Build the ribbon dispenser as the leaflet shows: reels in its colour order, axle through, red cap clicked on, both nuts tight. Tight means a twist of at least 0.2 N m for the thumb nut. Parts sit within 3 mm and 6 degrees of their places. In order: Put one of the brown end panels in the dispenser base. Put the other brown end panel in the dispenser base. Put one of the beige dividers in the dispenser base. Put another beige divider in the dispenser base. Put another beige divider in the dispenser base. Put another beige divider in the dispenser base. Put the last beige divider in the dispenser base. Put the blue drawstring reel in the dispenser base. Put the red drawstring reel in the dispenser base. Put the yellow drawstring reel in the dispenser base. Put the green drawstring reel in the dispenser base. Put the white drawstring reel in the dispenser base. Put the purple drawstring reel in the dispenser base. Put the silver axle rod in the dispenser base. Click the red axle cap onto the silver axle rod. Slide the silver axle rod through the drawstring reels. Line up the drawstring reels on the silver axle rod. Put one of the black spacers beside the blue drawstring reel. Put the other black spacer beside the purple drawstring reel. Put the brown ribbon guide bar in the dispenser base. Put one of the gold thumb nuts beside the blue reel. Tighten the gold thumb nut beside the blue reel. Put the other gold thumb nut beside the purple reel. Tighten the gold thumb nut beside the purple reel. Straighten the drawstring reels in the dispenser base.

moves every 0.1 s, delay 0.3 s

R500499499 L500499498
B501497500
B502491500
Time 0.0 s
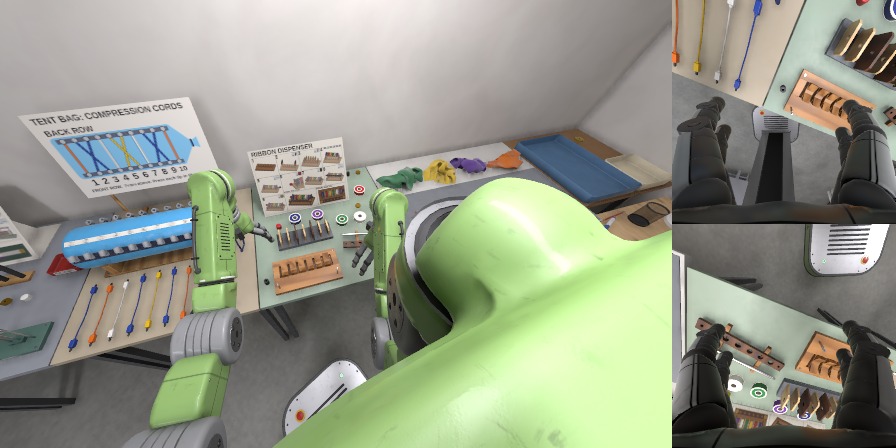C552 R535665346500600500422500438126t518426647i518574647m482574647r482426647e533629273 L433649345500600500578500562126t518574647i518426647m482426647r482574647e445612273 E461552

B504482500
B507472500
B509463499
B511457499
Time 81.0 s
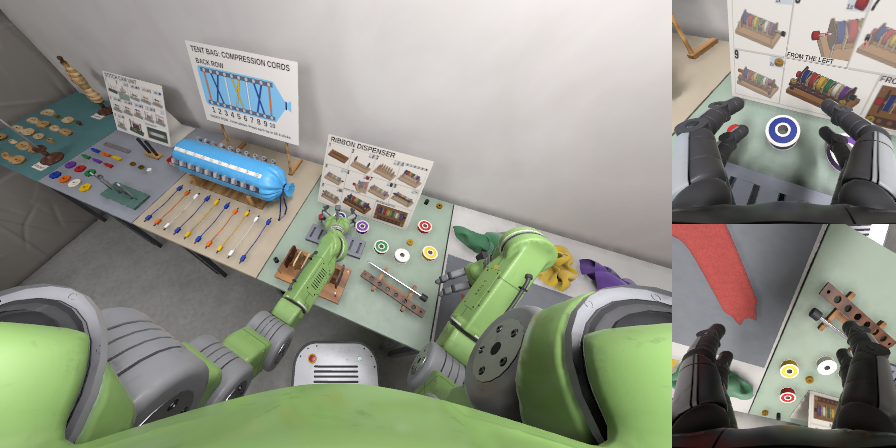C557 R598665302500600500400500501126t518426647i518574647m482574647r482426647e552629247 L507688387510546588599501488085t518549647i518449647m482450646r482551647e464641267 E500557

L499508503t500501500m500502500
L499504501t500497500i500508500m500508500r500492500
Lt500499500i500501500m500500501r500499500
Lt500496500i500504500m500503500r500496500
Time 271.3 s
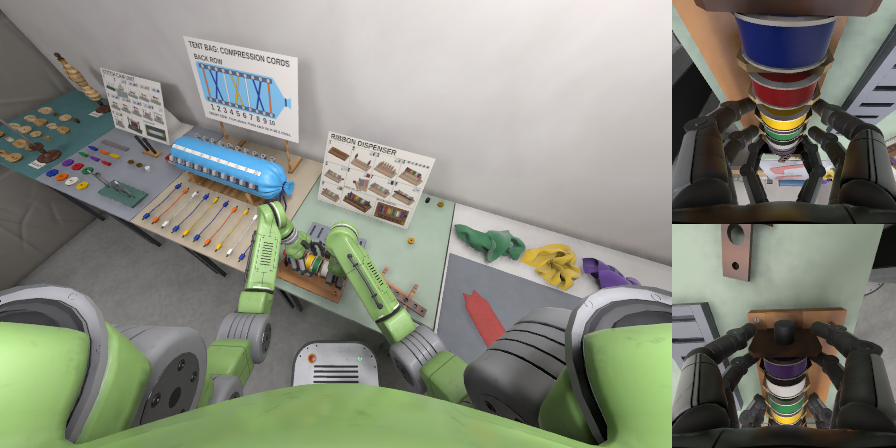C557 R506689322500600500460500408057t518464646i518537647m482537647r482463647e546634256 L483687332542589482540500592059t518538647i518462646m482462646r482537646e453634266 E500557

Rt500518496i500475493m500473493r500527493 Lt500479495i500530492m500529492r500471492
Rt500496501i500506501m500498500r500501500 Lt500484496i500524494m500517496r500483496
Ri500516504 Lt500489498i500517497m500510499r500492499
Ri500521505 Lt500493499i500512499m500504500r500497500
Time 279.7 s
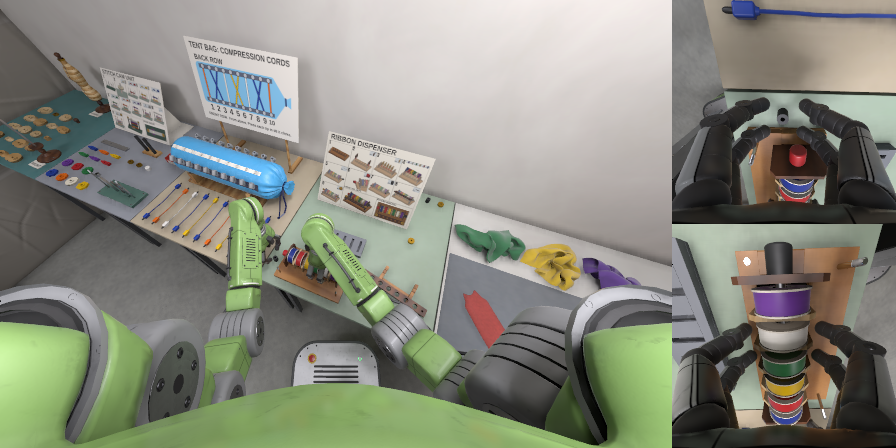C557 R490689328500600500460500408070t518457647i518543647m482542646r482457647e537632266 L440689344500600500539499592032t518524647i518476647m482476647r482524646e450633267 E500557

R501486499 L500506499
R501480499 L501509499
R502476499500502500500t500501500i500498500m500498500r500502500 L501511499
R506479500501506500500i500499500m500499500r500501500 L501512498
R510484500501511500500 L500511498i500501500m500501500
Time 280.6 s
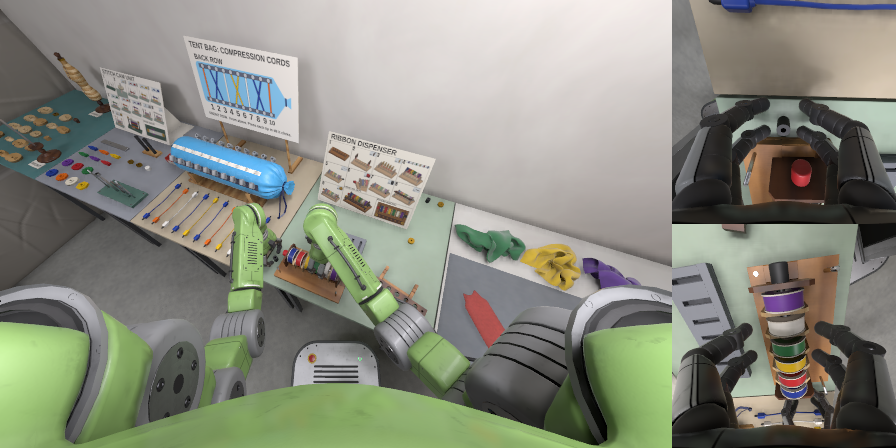C557 R494676328499600502447501415067t518459647i518541647m482541646r482459647e539628265 L440697343501600500539500592030t518523646i518477647m482477646r482523646e450634267 E500557

R519494500503519500500t500499500i500501500m500501500 L501501499
R520493500503519500500t500500501i500501500m500501500r500499500
R520493499502519501500t500501500
R520493499502519501500t500502500i500499500m500499500r500501500
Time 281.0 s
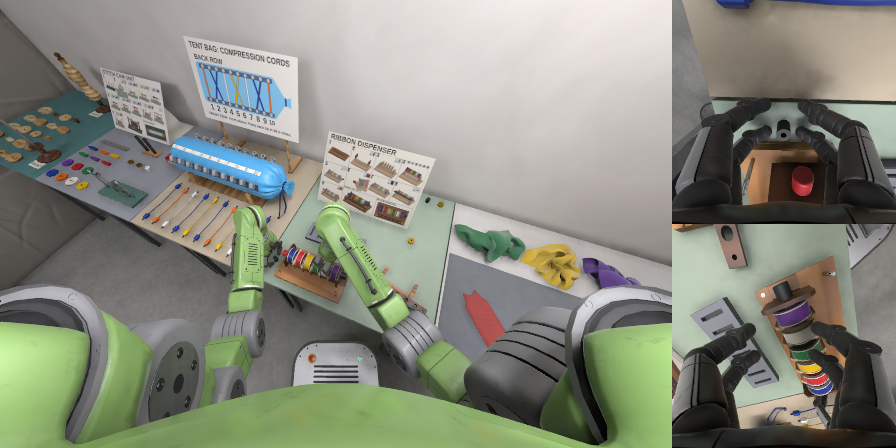C557 R502674329499600506425504434062t518461646i518539647m482539647r482461647e542628261 L440699343500600500539500592029t518523646i518478647m482477647r482523646e450635267 E500557

R519494500503519501500t500504499i500494499m500494499r500506499
R520495501503519501500t500501500i500498500m500498500r500502500
R521496502502519501500t500504500i500495500m500495500r500505500
R523496502502519502500t500500501i500501500m500501500r500499500
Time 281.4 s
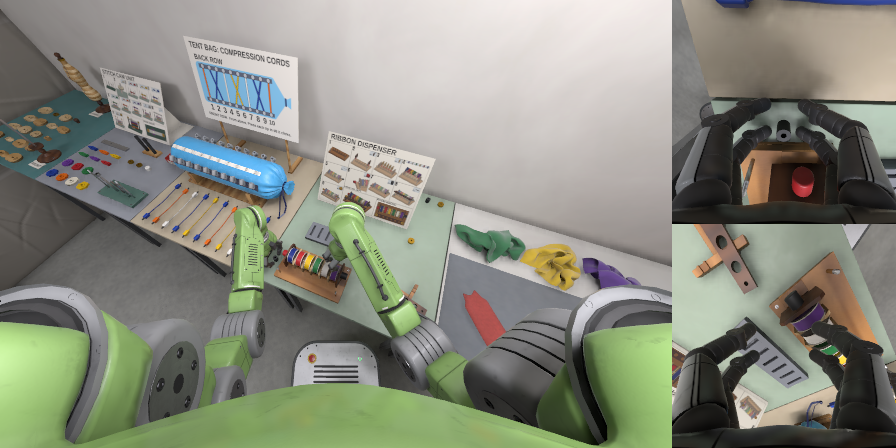C557 R511671329500600510409504458059t518462646i518538647m482538646r482462647e546627256 L440699343500600500539499592029t518523646i518478647m482477647r482523646e450635267 E500557

R524496502503519503500m500501500
R524497502503519503500t500499500i500501500m500501500r500499500
R524497502503518502500
R524497501503518502500t500501499
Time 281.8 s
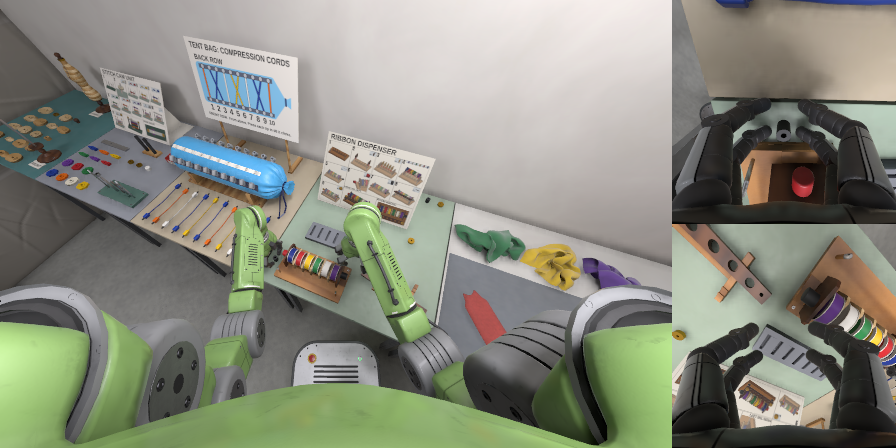C557 R519669330500599513402502482055t518464647i518535647m482535646r482465646e548627254 L440699343500600500539499592029t518523646i518478647m482477647r482523646e450635267 E500557

R524497501503519503500t500505499i500494499m500494499r500506499
R524497501503519503500t500502500i500498500m500498500r500502500
R524497502503519502500t500504500i500494500m500494500r500506500
R524497502503519502500t500500501i500500501m500500501r500500501
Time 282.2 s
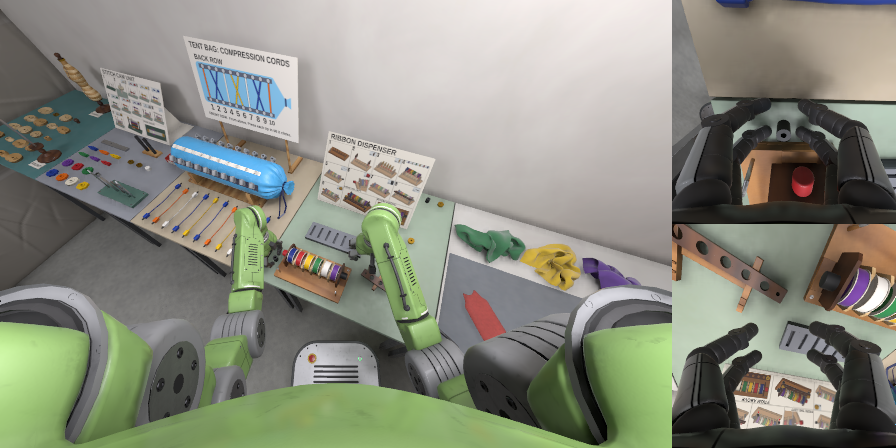C557 R531668332500598518401497514054t518465646i518535646m482535646r482465646e551626248 L440699343500600500539499592029t518523646i518478647m482477647r482523646e450635267 E500557

R524497502503519503500
R523496503503519503500i500501500r500499500
R523496504503518503500
R524498505503518503500t500501500i500499500m500499500r500501500
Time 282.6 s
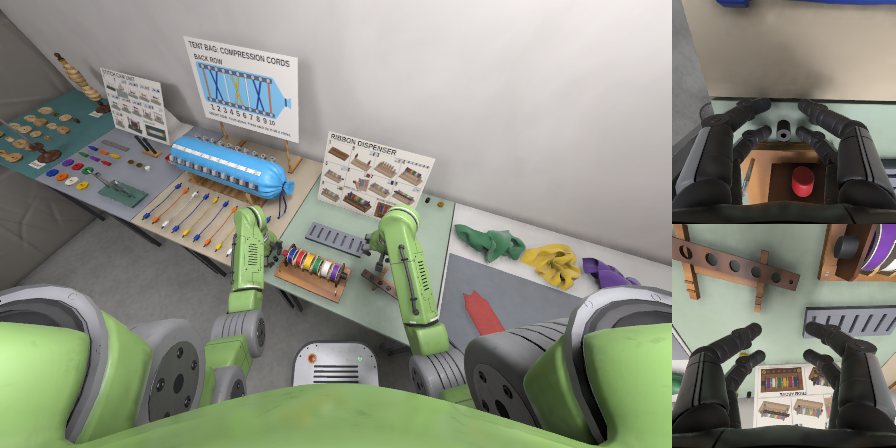C557 R541667333501598522409492541049t518467647i518532647m482532647r482468647e551626245 L440699343500600500539499592029t518523646i518478647m482477647r482523646e450635267 E500557

R523497507503519504500
R522496508503519505500i500499500r500501500
R523496509503518505500t500501500
R524497508503518505500t500502500i500499500m500499500r500501500
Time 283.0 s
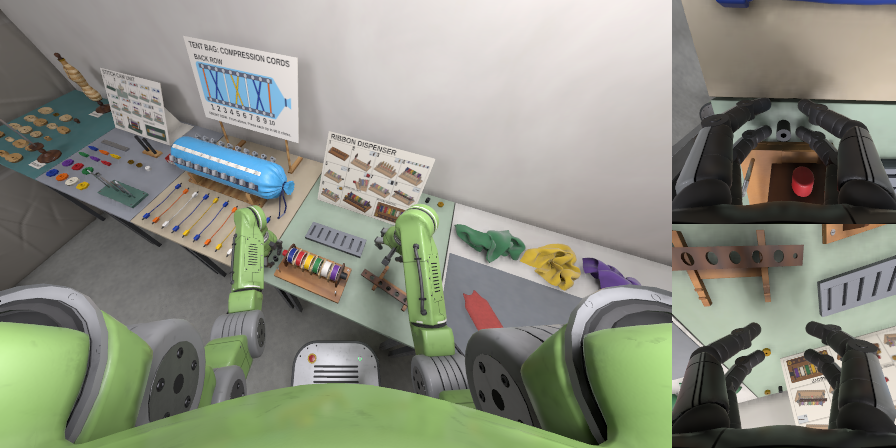C557 R550666335502597525422486561049t518467647i518532647m482532647r482468647e551626245 L440699343500600500539499592029t518523646i518478647m482477647r482523646e450635267 E500557

R523497507503518505500
R522496508503518505500
R522496508503518505500i500499500m500499500r500501500
R522497508503519505500t500501500i500498500m500498500r500502500
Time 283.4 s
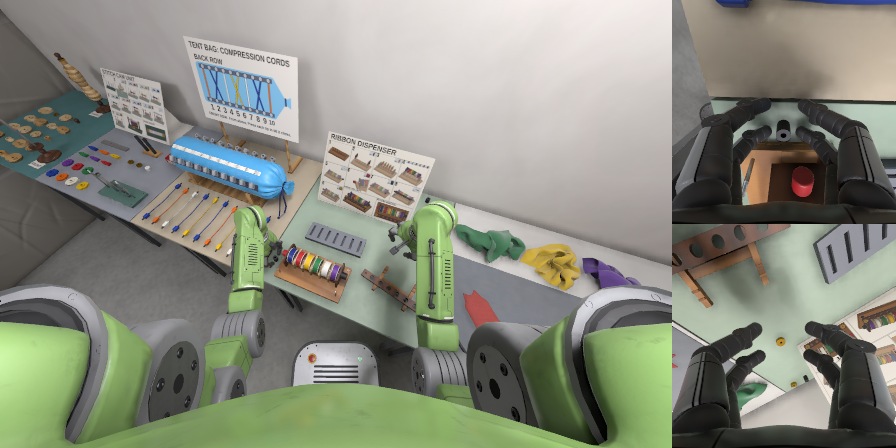C557 R560665339501596528444477580046t518469647i518531647m482531647r482469647e551625247 L440699343500600500539499592029t518523646i518478647m482477647r482523646e450635267 E500557

R523497508503519505500t500505499i500494499m500494499r500506499
R523497508503518505500t500502500i500498500m500498500r500502500
R522496508503518505500t500501500
R522496507503518505500
